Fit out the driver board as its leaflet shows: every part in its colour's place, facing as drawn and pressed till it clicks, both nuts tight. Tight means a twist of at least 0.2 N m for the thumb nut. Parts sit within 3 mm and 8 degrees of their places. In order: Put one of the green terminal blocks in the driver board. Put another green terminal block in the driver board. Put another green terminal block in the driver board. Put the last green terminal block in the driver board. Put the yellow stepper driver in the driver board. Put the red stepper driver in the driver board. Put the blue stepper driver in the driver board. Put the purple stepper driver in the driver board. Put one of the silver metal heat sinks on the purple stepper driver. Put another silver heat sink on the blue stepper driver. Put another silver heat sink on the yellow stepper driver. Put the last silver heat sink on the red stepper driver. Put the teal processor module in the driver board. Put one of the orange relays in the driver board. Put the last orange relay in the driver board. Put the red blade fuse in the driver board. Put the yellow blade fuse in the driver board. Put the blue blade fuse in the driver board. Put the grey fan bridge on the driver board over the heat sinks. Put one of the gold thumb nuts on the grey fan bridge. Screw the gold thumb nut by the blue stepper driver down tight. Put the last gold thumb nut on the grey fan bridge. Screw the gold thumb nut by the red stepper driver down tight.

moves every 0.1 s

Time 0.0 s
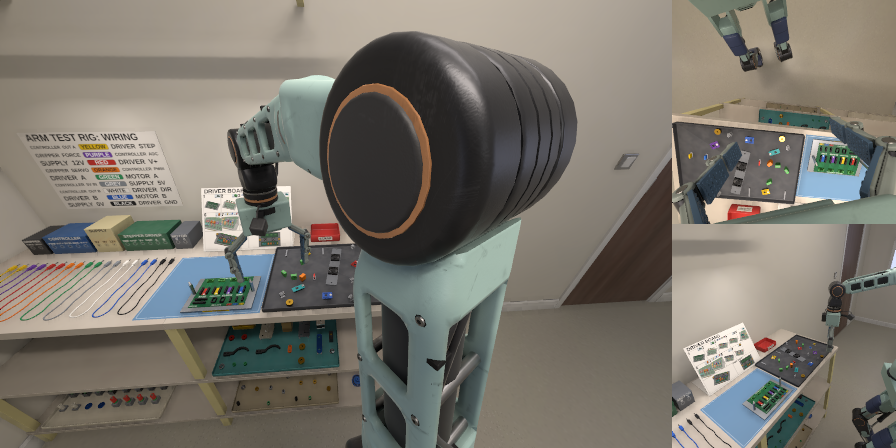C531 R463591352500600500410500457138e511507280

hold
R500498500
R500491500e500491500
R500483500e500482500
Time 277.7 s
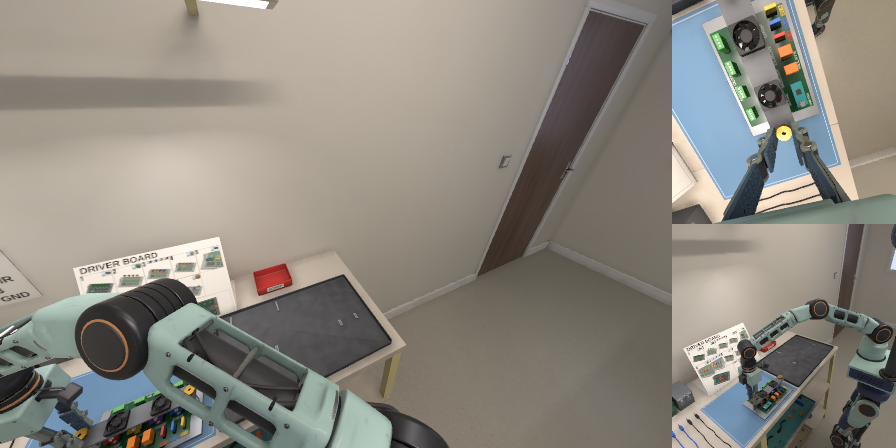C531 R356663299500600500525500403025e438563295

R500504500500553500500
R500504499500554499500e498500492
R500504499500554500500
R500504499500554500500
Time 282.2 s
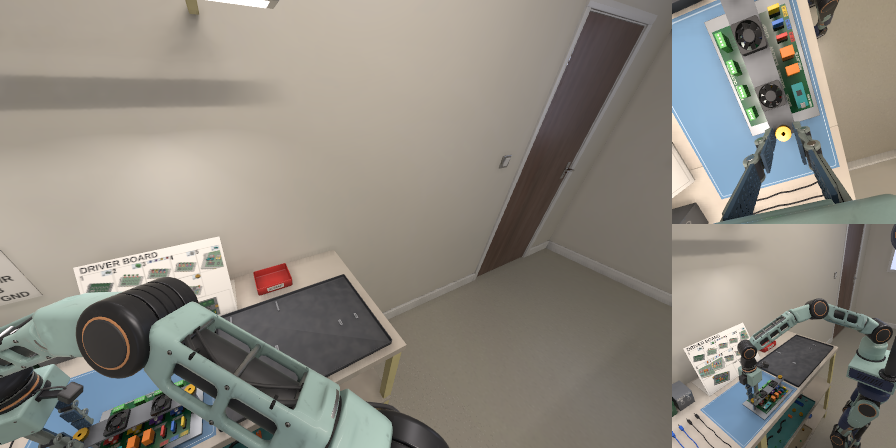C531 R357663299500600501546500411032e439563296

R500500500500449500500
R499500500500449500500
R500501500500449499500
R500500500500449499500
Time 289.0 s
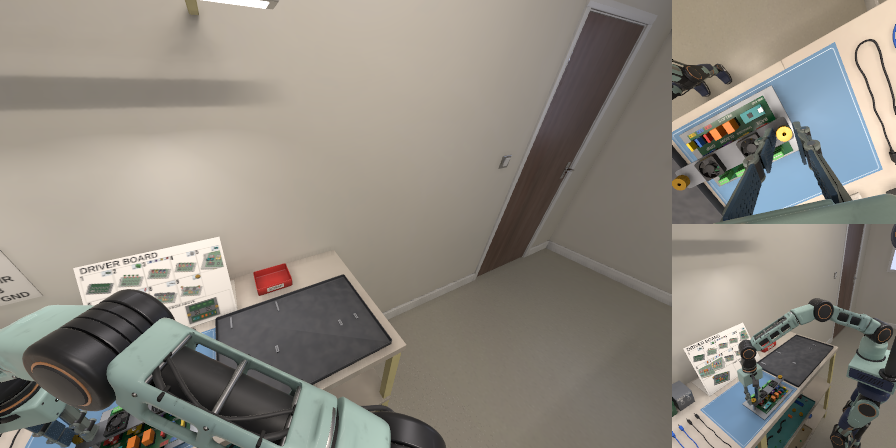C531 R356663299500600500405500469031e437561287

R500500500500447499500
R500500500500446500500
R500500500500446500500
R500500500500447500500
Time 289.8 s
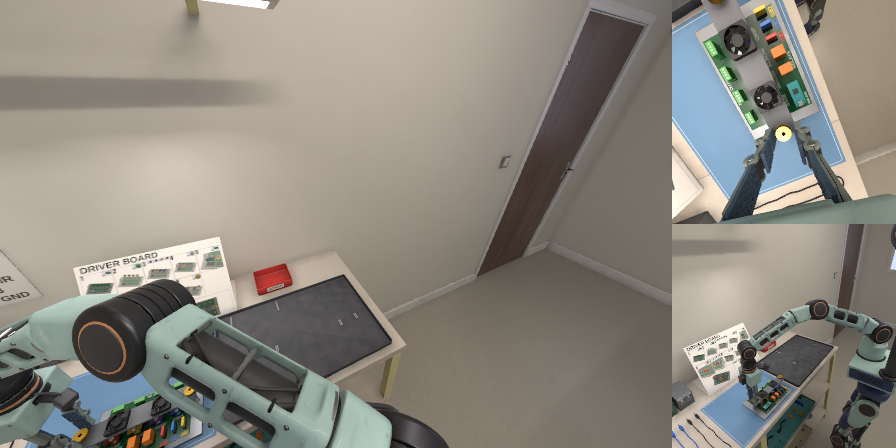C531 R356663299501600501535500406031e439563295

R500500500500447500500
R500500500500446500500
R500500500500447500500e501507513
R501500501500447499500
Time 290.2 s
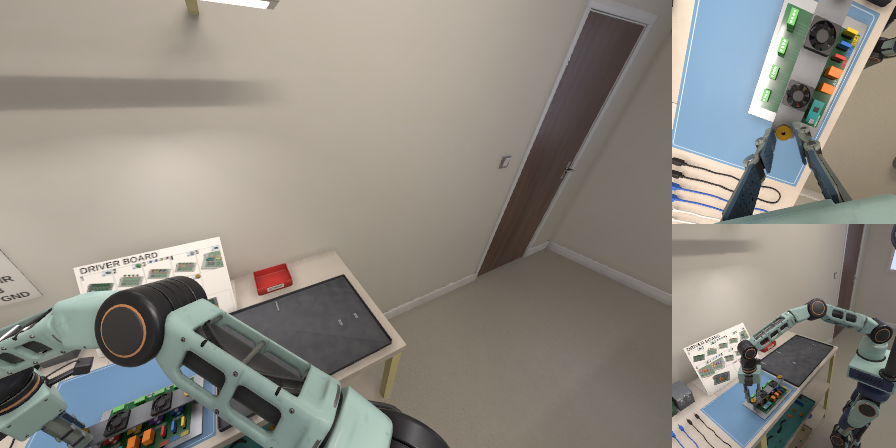C531 R356663299500600501592500462031e439565299

R500500501500447499500
R499500499500447500500
R500501499500446500500
R500500501500447500500
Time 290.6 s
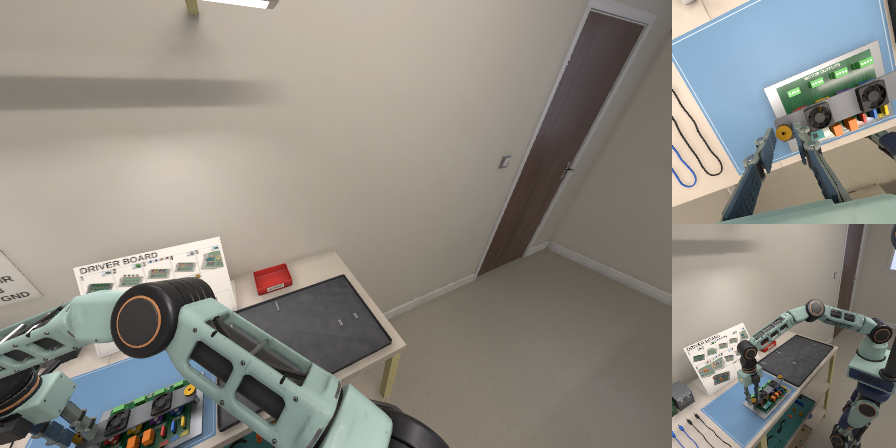C531 R356663299500600501592499540031e440568303

R500500500500447500500
R500500500500451500500
R500500500500469500500
R500500500500489500500
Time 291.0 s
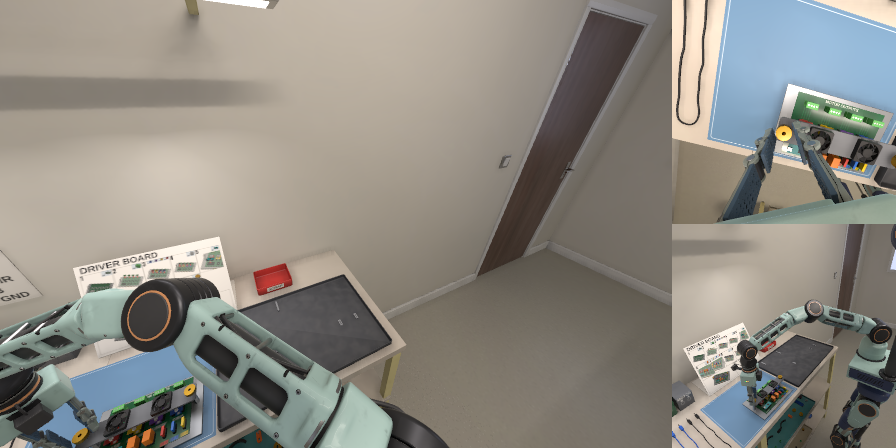C531 R356663299500600501555499583031e440569305

hold
R500500500500500500468
hold
hold
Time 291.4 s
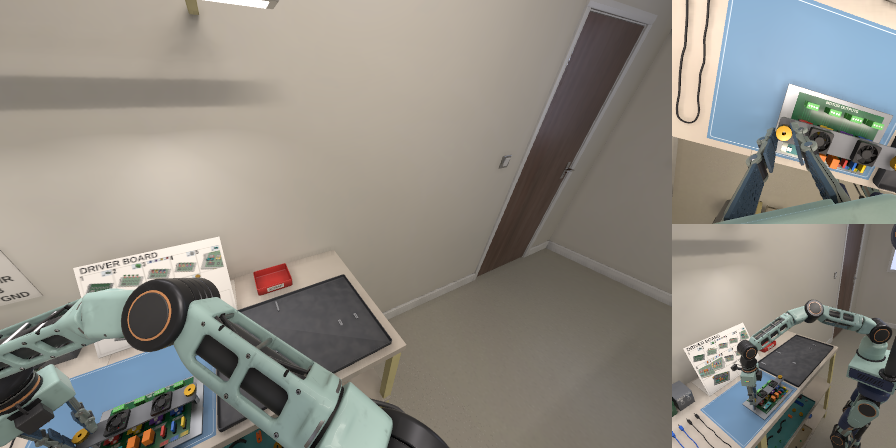C531 R356663299500600501555499584025e440569305

hold
hold
hold
R500500500500504500500
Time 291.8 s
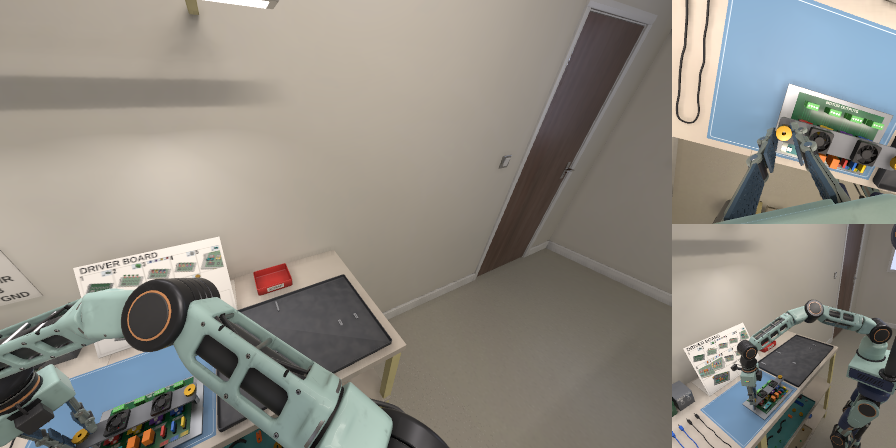C531 R356663299500600501555499583024e440569305

R500500500500523500500
R500500500500543500500
R500500500500552500500
R500500500500553500500
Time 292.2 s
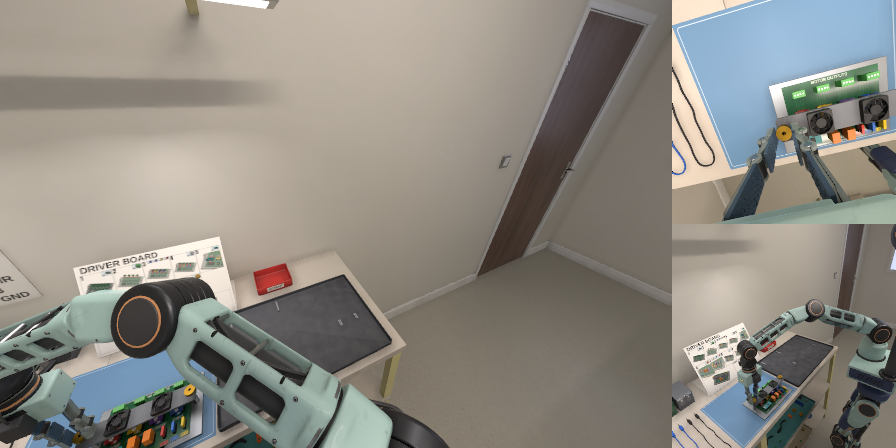C531 R356663299500600501594499535024e440568303

R500500500500553500500e499497495
R500500500500553500500
R500500500500554501500
R500500500500554501500
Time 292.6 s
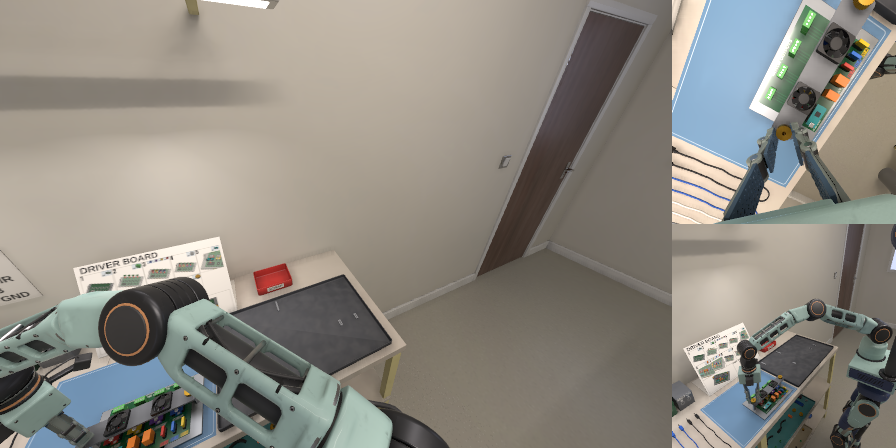C531 R356663299500600500590500456024e439566300

R500500500500553500500
R500500500500554500500
R500500500501554500500
R500500500501553500500
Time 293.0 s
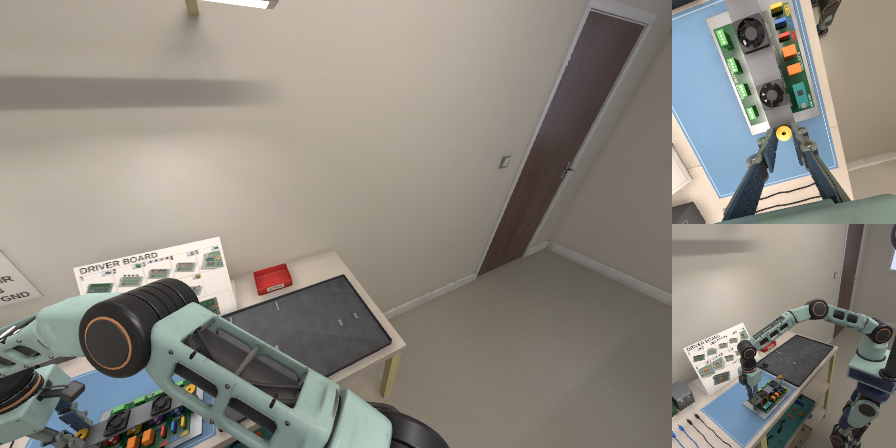C531 R356663299500600500530500405024e439564296

R501500499500553500500
R501500499500553500500
R501500499501554500500
R500500499500554500500
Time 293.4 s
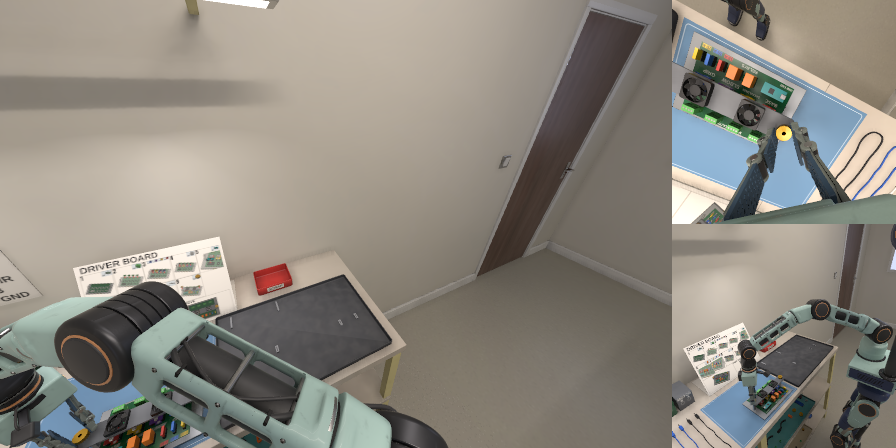C531 R356663299500600500461500408024e438562291

R500500499500554500500
R500500499500553500500
R500500499500553500500
R500500499500553500500
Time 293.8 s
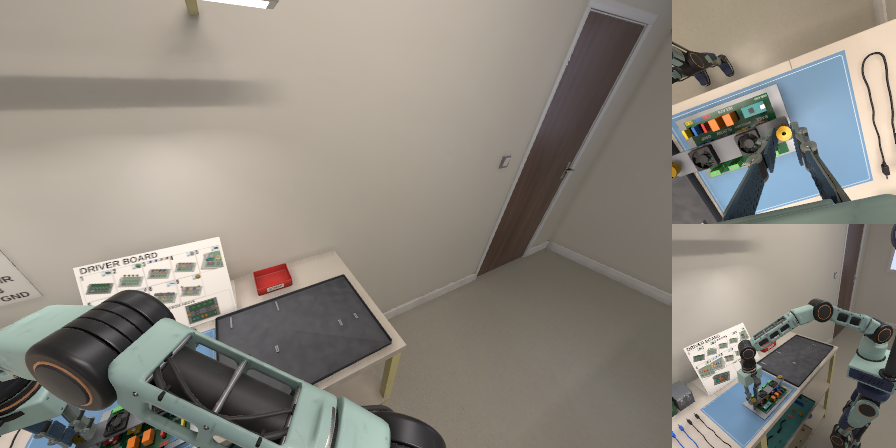C531 R356663299500600500403500475024e437561287

R500500499500554500500e499499492
R500500499500553500500
R500500499500553500500
R500500499500553500500
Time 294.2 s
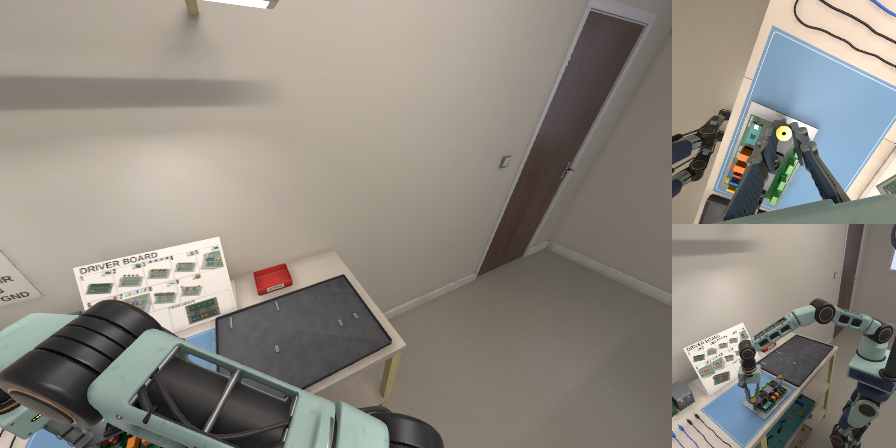C531 R356663299500600500415500552024e436561283

R500501499500554500500
R500501499500554500500
R500501499500554500500
R500501499500549500500
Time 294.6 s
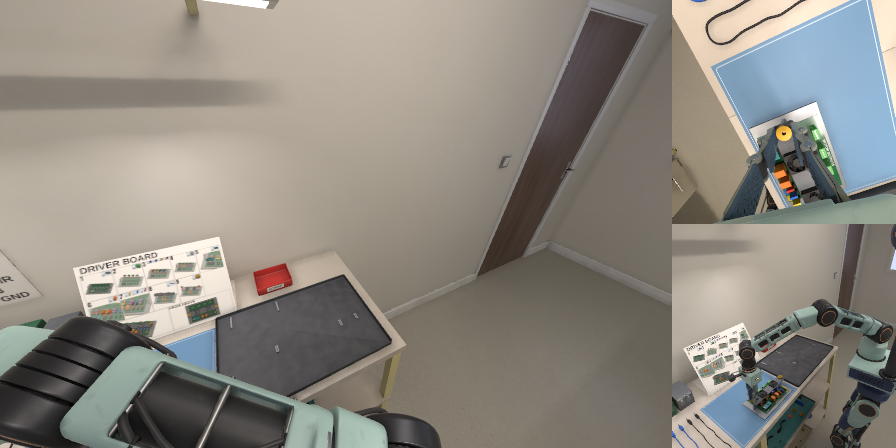C531 R356663299500600500479500598024e435561278

R500500499500531500500
R500500499500510500500
hold
hold
R500500499500500500510
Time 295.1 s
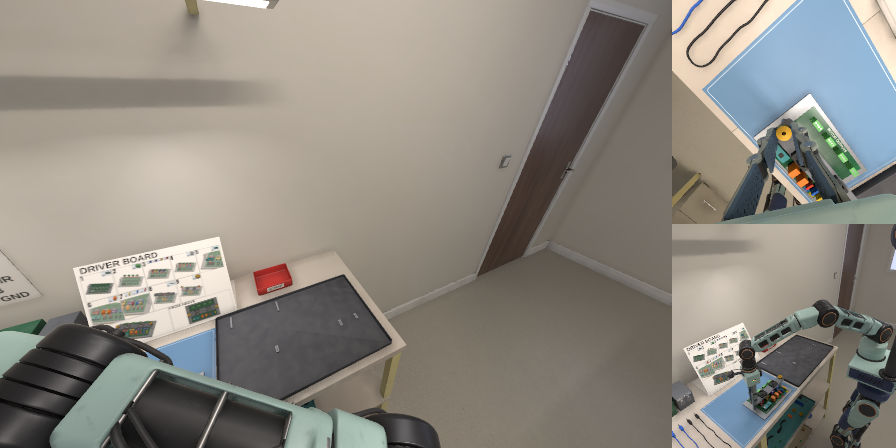C531 R356663299500600500497500600024e435561276

R500500499500500500507
hold
hold
R500500501500487500500
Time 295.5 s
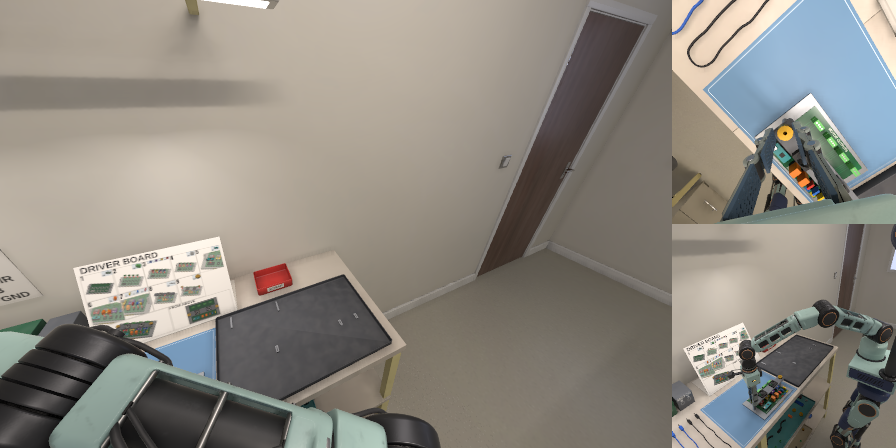C531 R356663299500600500498500600032e435561276

R500500501500466500500
R500500501500452500500
R500500501500447500500
R500500500500447500500
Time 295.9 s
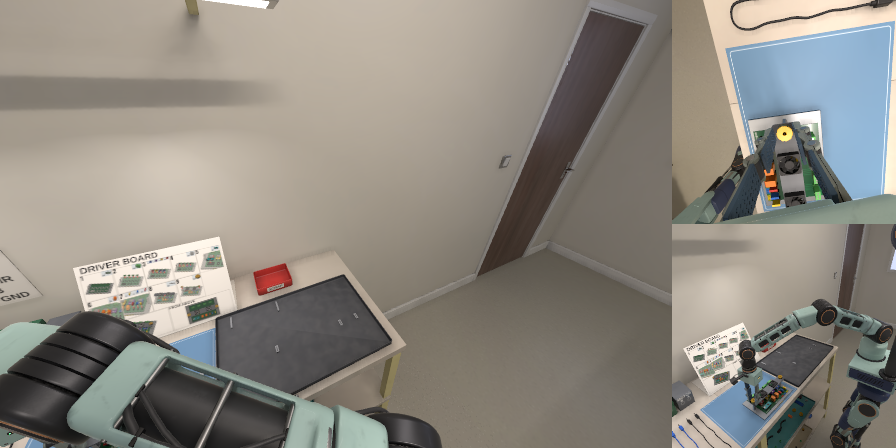C531 R356663299500600500439500579032e436561280

R500500500500446500500
R500500500500446500500
R500500500500446500500
R500500500500447500500
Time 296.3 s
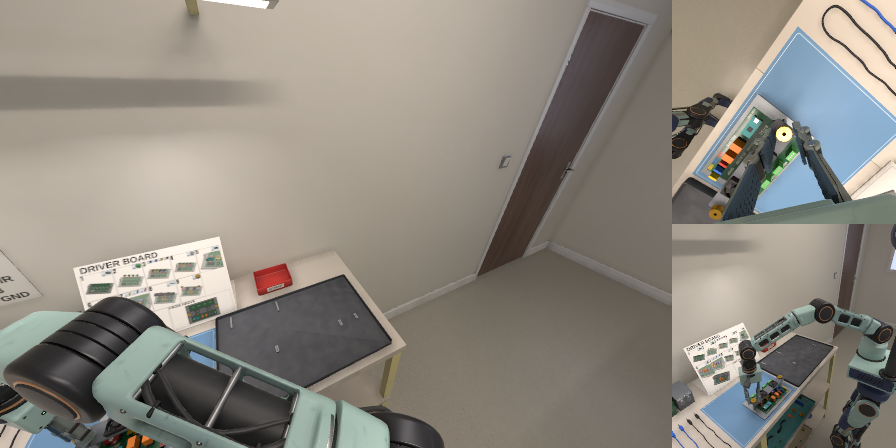C531 R356663299500600500400500509032e437561284

R500500500500447499500
R500500500500446499500
R500500500500447500500e503502514
R500500501500447500500
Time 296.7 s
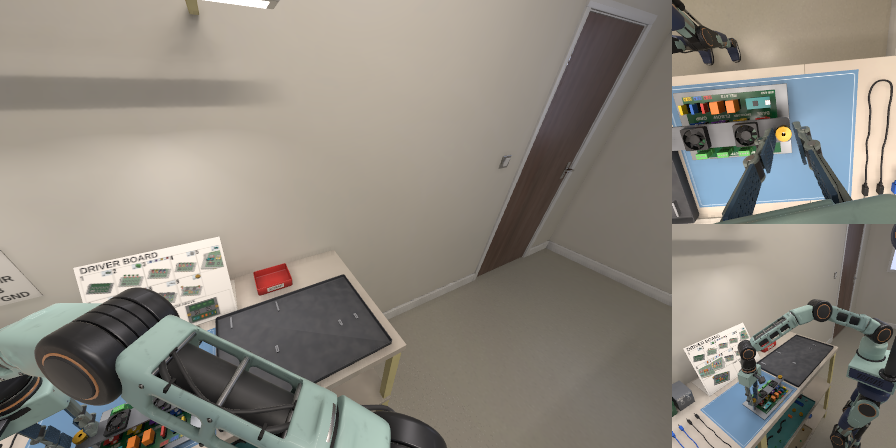C531 R356663299500600501425501434032e438561289

R500500500500447500500
R500501499500446500500
R501501500500446500500
R501500500500446499500
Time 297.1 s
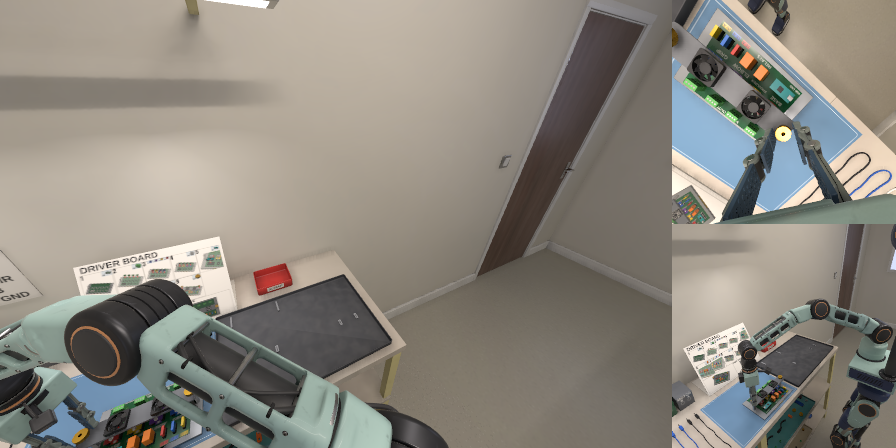C531 R356663299500600501496501400032e439562294

R500500500500447499500
R499500500500447500500
R500500501500446500500
R500500500500447500500
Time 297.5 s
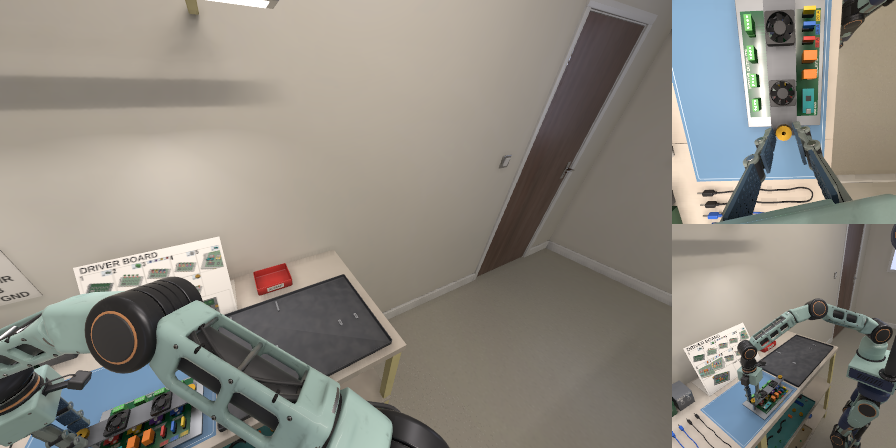C531 R356663299500600501570500428032e439564298

R500500500500447499500
R500500500500446499500
R500500500500446500500
R500500500500447500500
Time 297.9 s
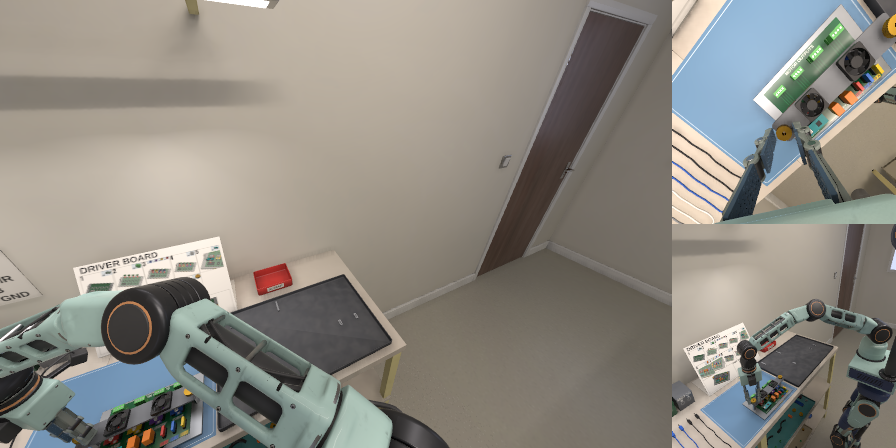C531 R356663299500600501600500501032e440566301

R500500500500447500500
R500500500500447500500
R500500500500446500500e502508511
R500501500500459500500
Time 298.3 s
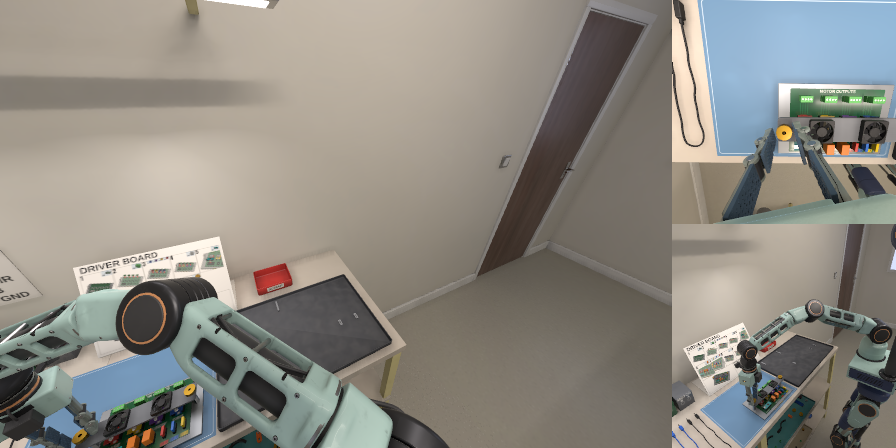C531 R356663299500600501568499573032e440569305

R500501501500480500500
hold
hold
R500500500500501500468
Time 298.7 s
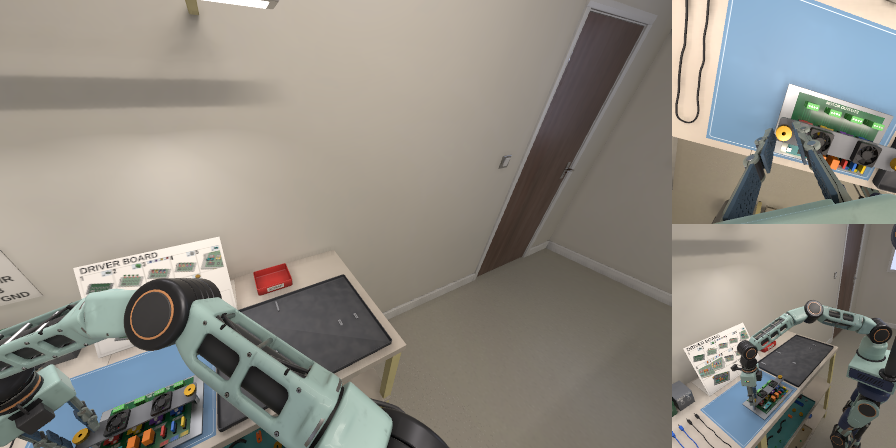C531 R356663299500600501554499584032e440570306

hold
hold
hold
hold
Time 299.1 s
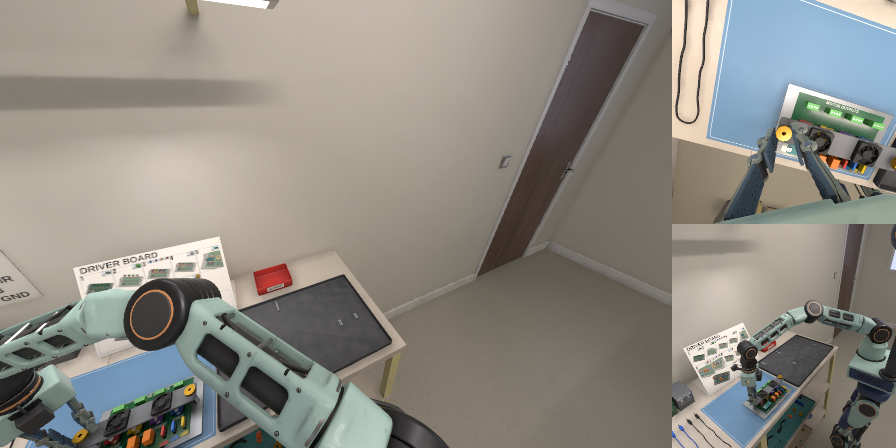C531 R356663299500600501555499584025e441570306

hold
R500500500500512500500
R500500500500533500500
R500500500500548500500
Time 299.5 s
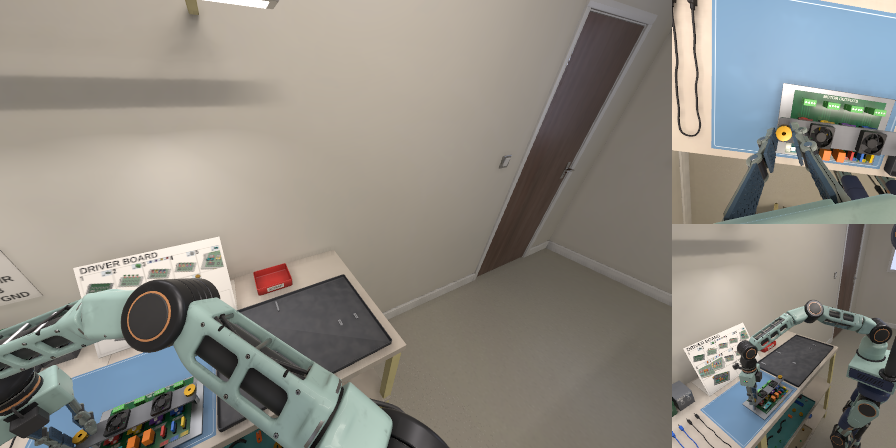C531 R356663299500600501573499569025e440569305

R500500500500552500500
R500500500500553500500
R500500500500554500500
R500500500500553501500
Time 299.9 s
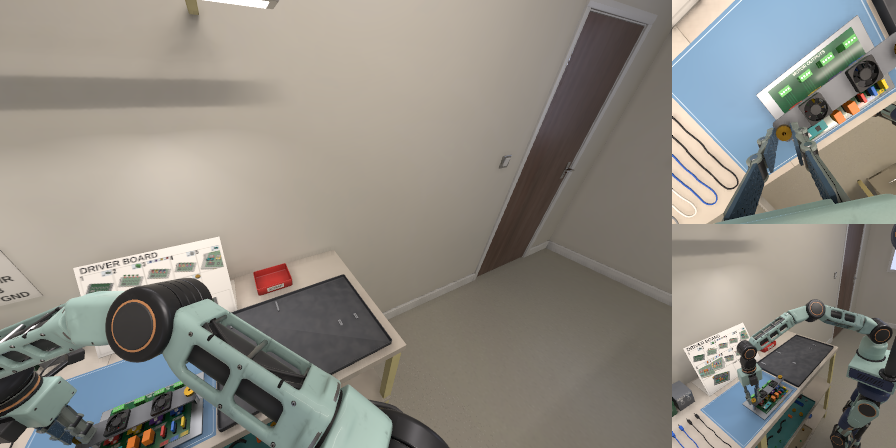C531 R356663299501600500600499496025e439567301

R500500500500554501500
R500500500500554500500
R500500500501554500500
R500500500501554500500
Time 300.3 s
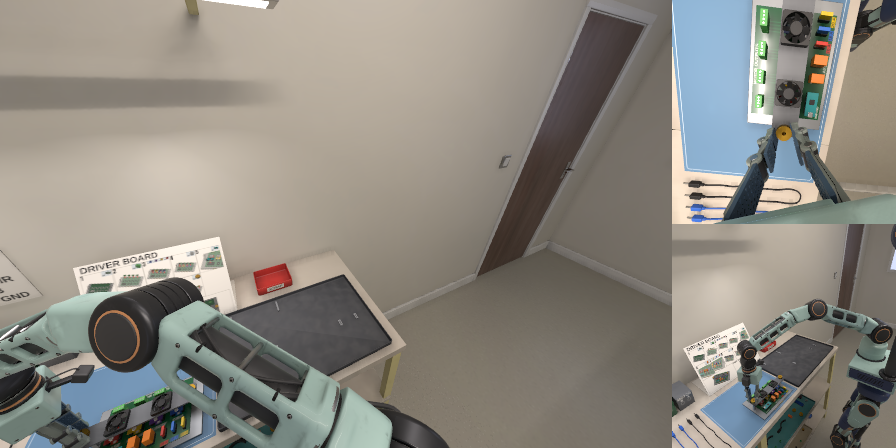C531 R356664299500600500565500424025e439564297

R500500500500553500500
R501500500500553500500
R501500499500553500500e499496493
R500500499501553500500
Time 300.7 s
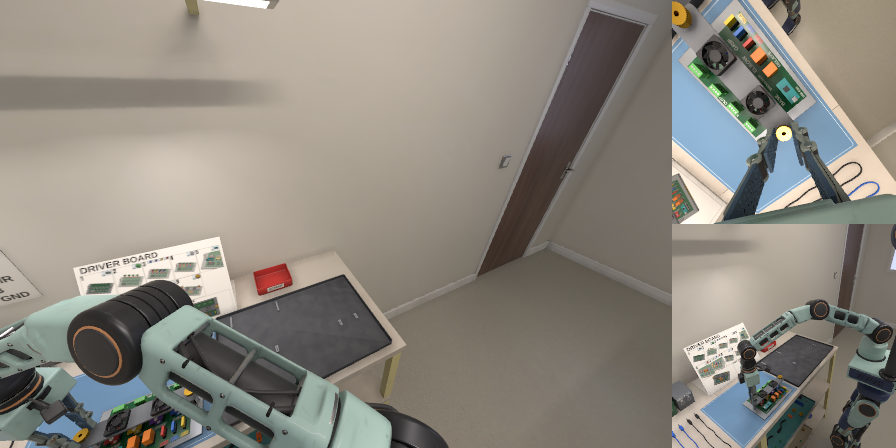C531 R356664299500600500491500400025e438563294

R500500499501554500500
R500500499500553500500
R500500499500554500500
R500500499500554500500
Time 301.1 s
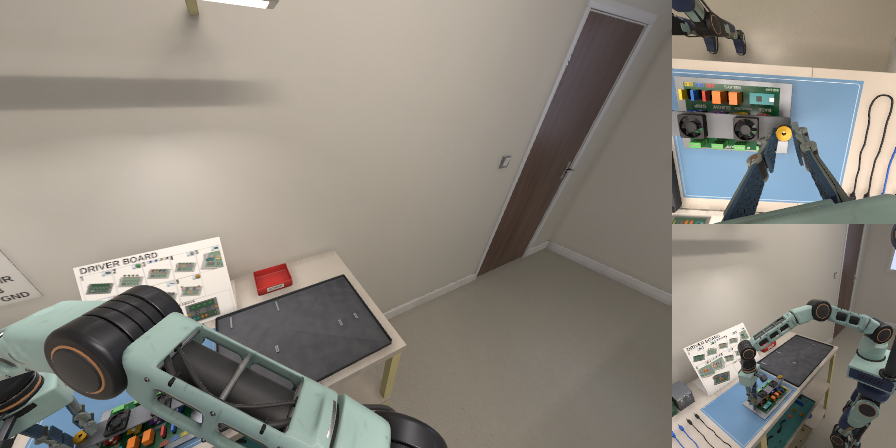C531 R356664299500600500421500438025e437562289

R500500499500553500500
R500500499500554500500
R500500499501553500500
R500500499501553500500
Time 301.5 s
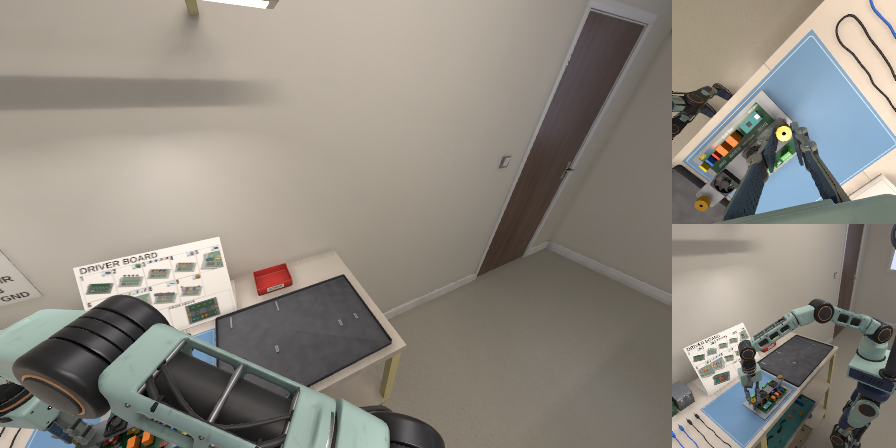C531 R356664299500600500401500515025e436561284

R500500499500553500500
R500500499500553500500
R500500499500554500500
R500500499500554500500
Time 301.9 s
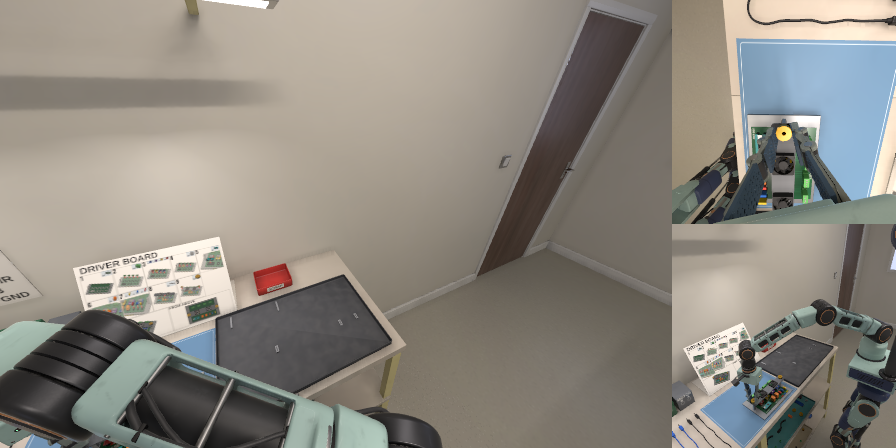C531 R356664299501600500442500582025e436561279

R500500499500554500500
R500500499500541500500
R500500499500519500500
hold
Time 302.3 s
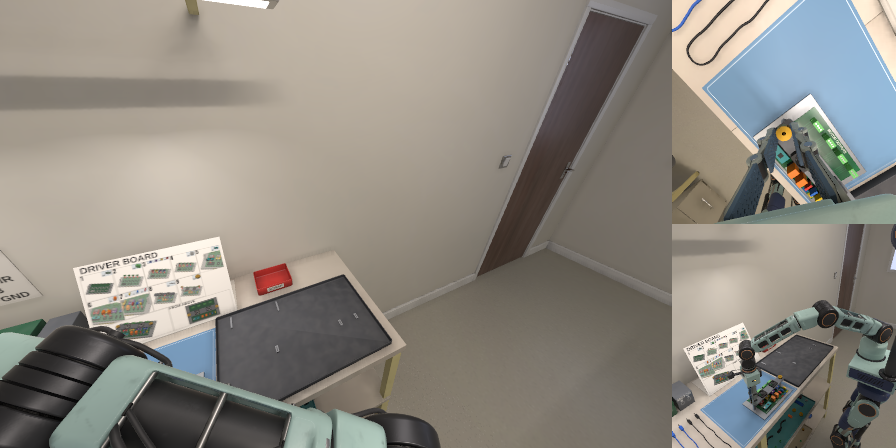C531 R356664299500600500497500600025e435562276

hold
R500500499500500500510
R500500499500500500507
hold
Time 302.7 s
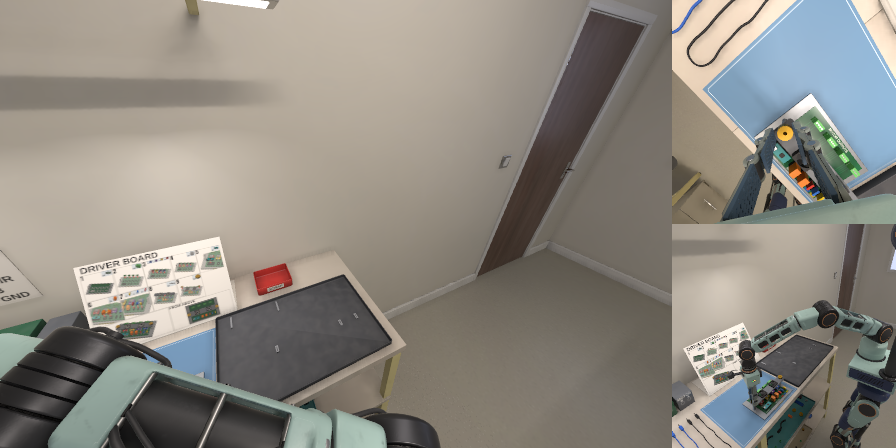C531 R356664299500600500497500600032e435562276

hold
R500500501500496500500
R500500501500477500500e503498508
R500500500500457500500
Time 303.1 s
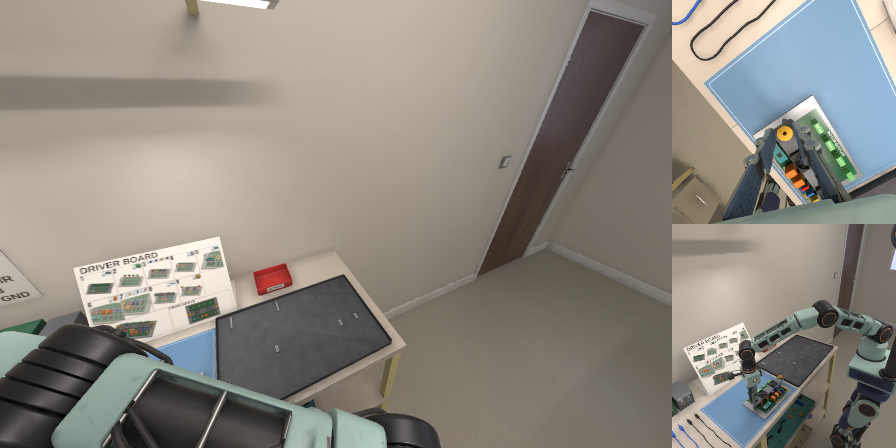C531 R356664299500600500482500598032e435561278

R500500501500449500500
R500500500500447500500
R500500500500446500500
R500500500500447500500
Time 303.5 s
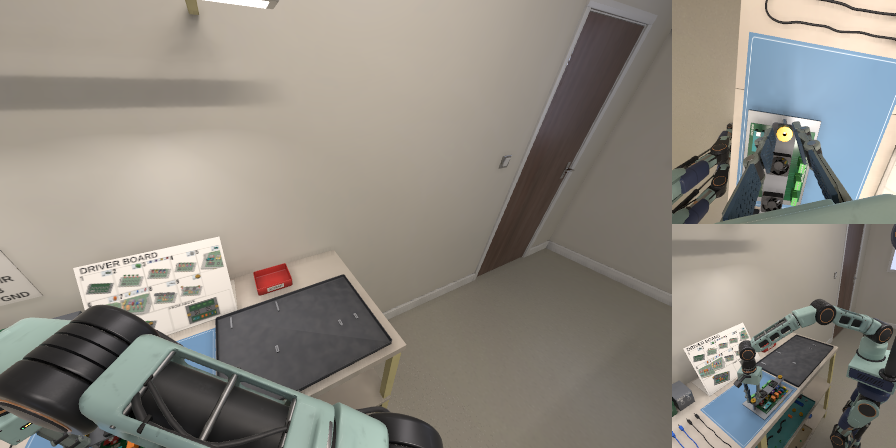C531 R356664299500600500418500557032e436561282

R500499500500446500500
R500499500500446500500
R500500500500447500500
R500501501500447499500
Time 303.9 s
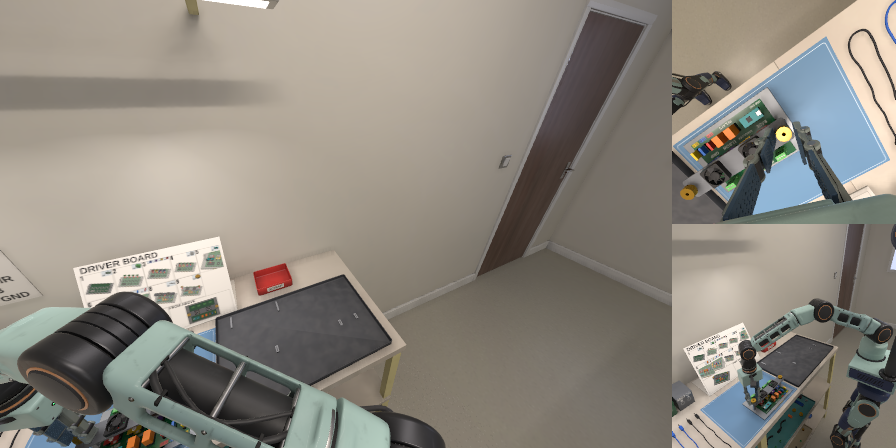C531 R356663299500600501401500489032e437561286

R500500500500447499500
R500500500500447500500
R501500500500446500500
R500500501500447500500
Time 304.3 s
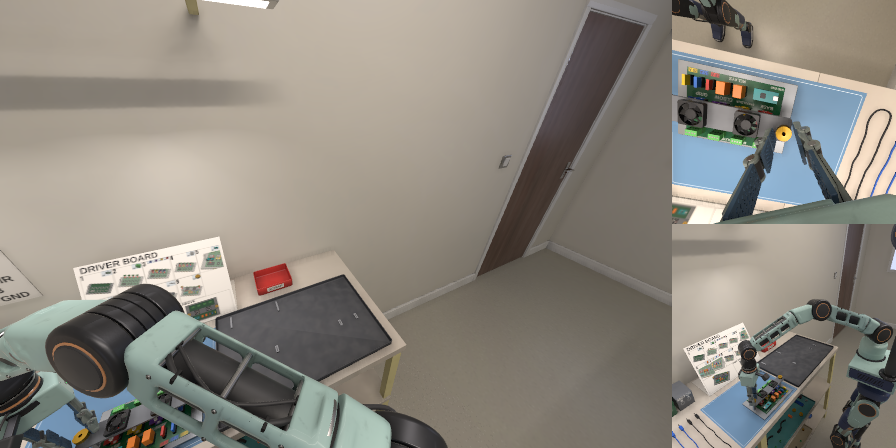C531 R356663299500600501447501415032e438561291

R500501500500446499500
R500501500500447499500
R500500499500447500500
R500499500500447500500e503504513
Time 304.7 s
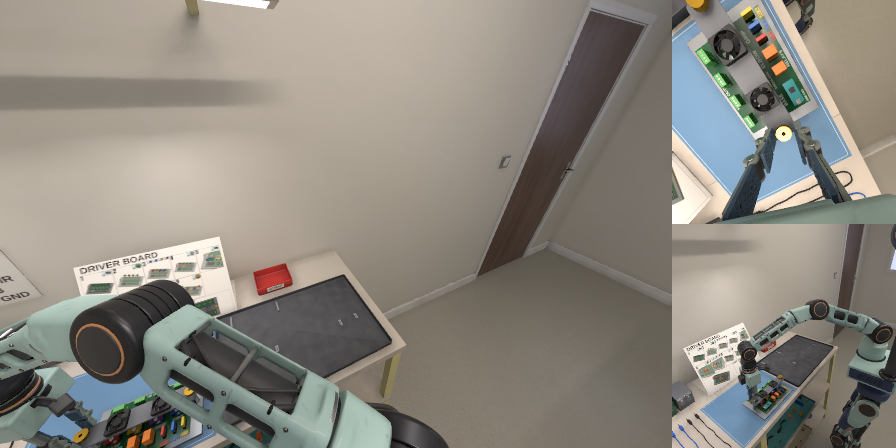C531 R356664299500600501526501403032e439563295

R500500500500447499500
R500501501500447499500
R500500500500446500500
R500499500499447500500
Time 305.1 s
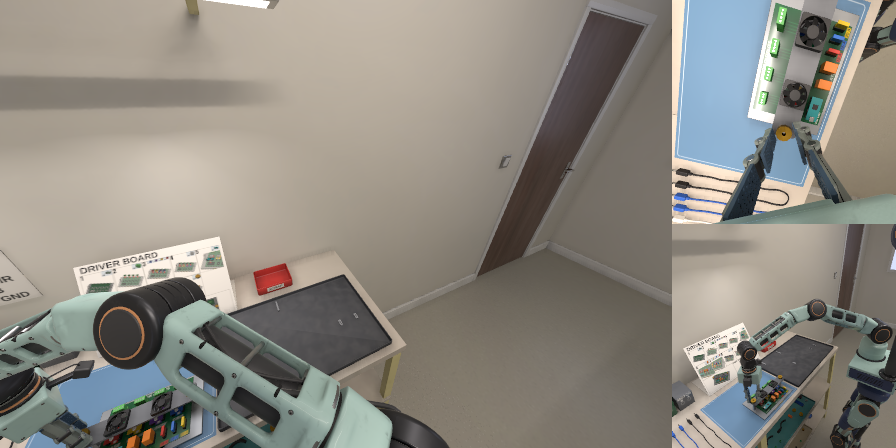C531 R356664299500600501588500452032e439565299

R500500500500447500500
R500501500500446500500
R500500500500447500500
R500500500500447500500
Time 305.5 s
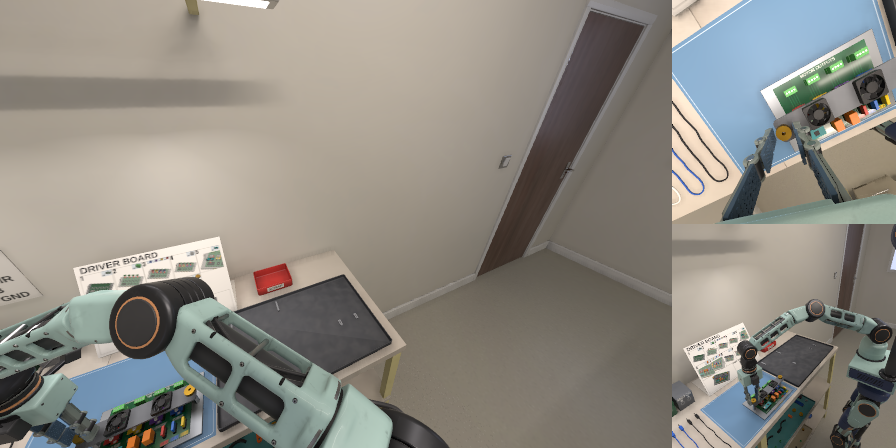C531 R356664299500600500595500531032e440568303

R500500500500447500500
R500501500500450499500
R500500500500470500500
R500500499500489500500
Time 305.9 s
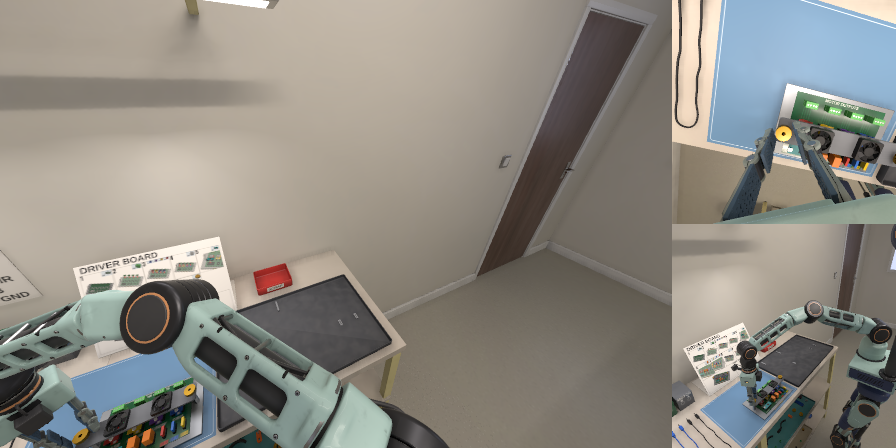C531 R356664299500600500556499583032e440570305

hold
R500500500500500500468
hold
hold
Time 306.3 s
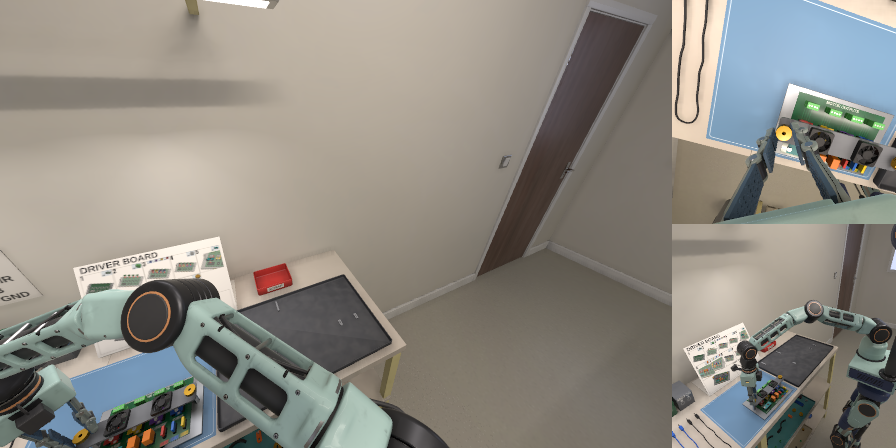C531 R356664299500600500555499584026e440570305

hold
hold
hold
R500500500500504500500
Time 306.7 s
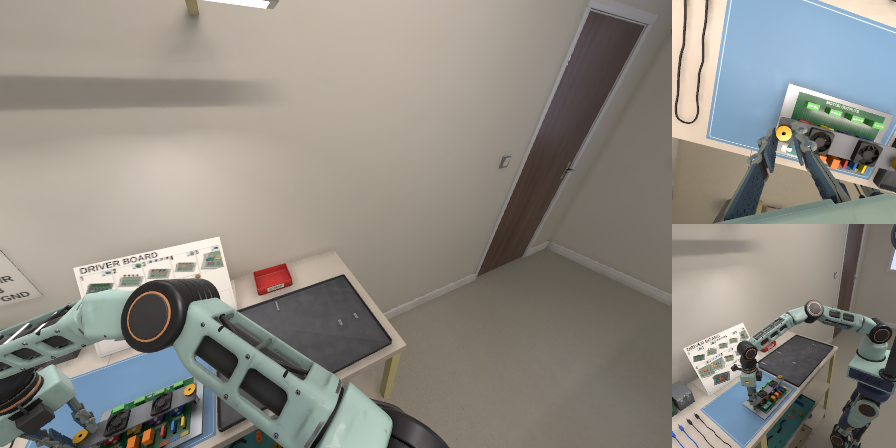C531 R356664299500600500555499584025e440570305

R500500500500522500500
R500500500500542500500e499498497
R500500500500551500500
R500500500500552500500
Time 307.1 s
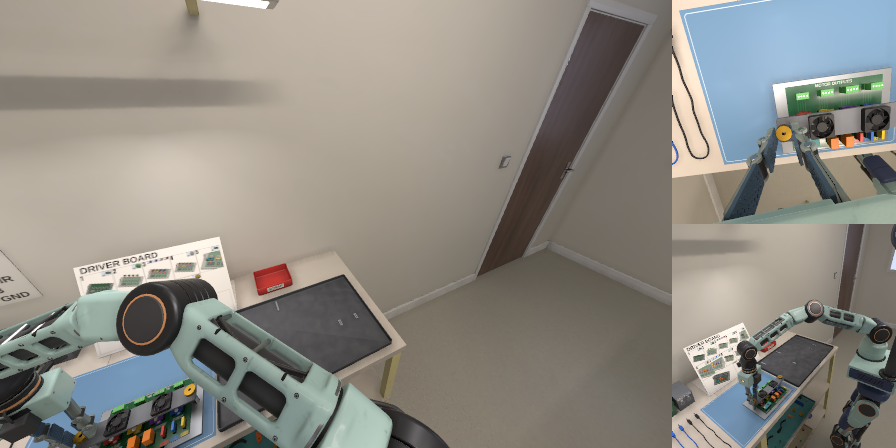C531 R356664299501600500589499545025e440569304

R500500500500552500500
R500500500500552500500
R500500500500553500500
R500500500501552500500
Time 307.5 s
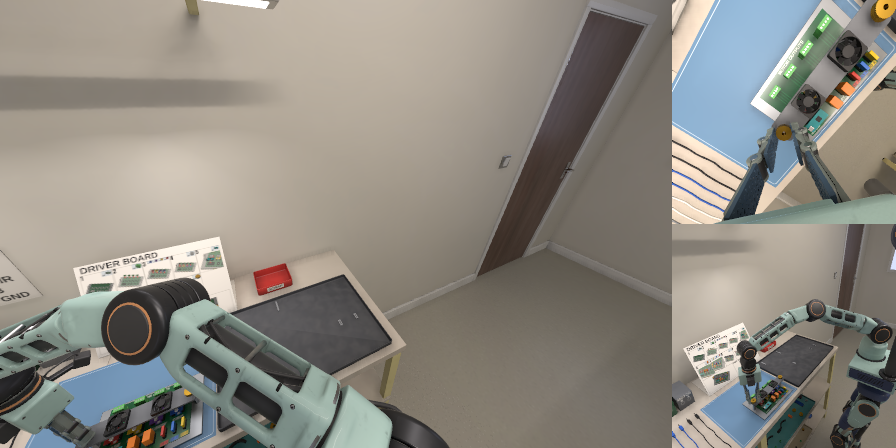C531 R356664299501600500595499468025e439566300

R501500500501553500500
R501500500501553500500
R501500500500552500500
R501500500500552500500
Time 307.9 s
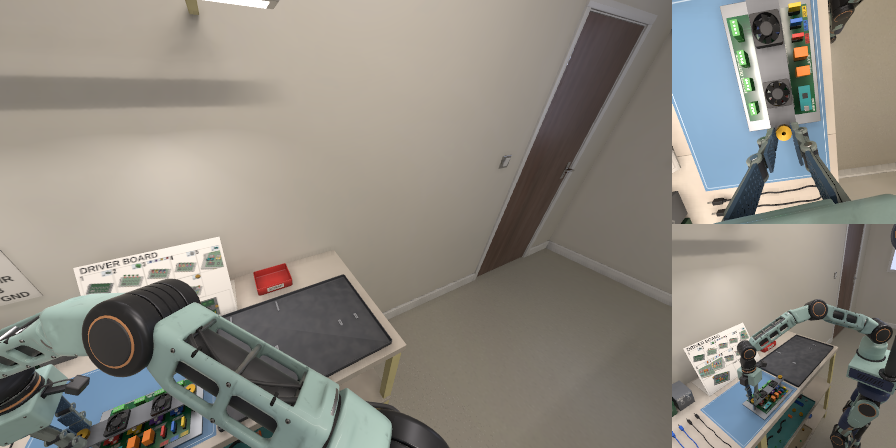C531 R356664299501600500544500410025e439564296

R501500500501552500500
R501500499501552500500e499496493
R501500499501552500500
R501500499500553500500
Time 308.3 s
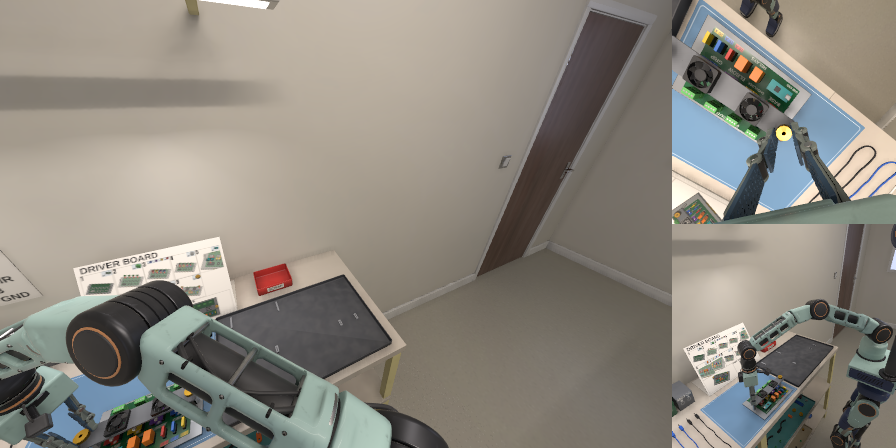C531 R356664299500600500467500405024e438563293

R501500499500553500500
R501500499500552500500
R501500499500552500500
R501500499500552500500
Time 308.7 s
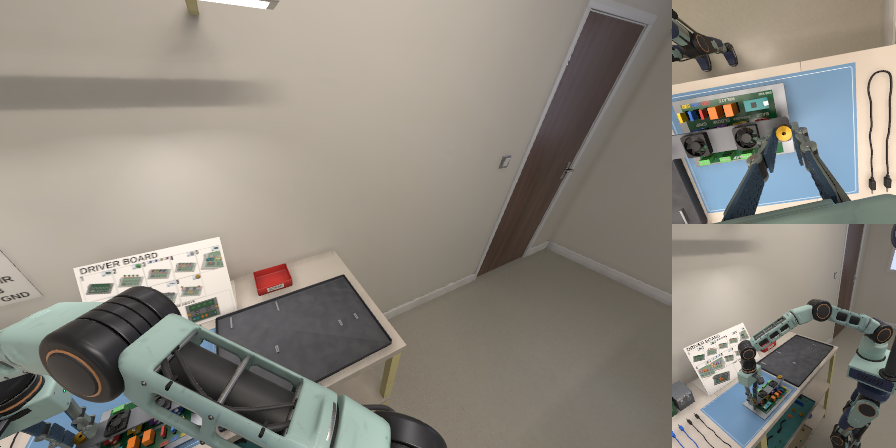C531 R356664299500600500409500458024e437561288

R500500499500552500500
R500500499500553500500
R500500499500552500500
R500500499500552500500
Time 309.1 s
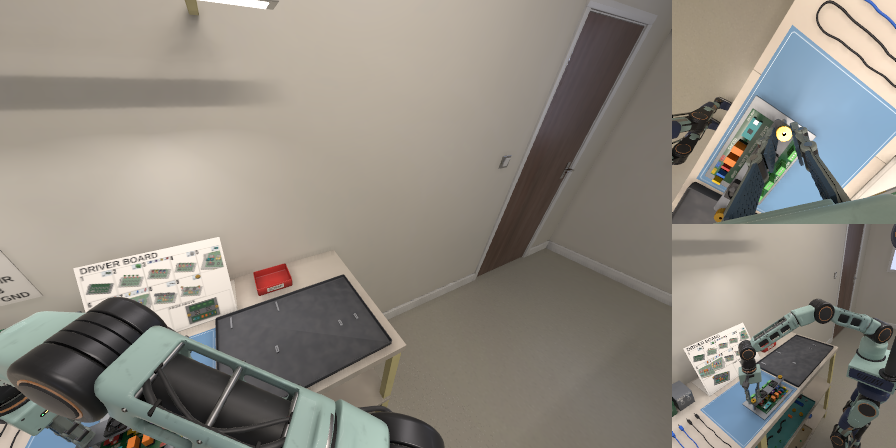C531 R356664299500600500406500534024e436561284

R500500500500553500500
R501500500501550500500
R501500500501531500500
R501500500500512500500
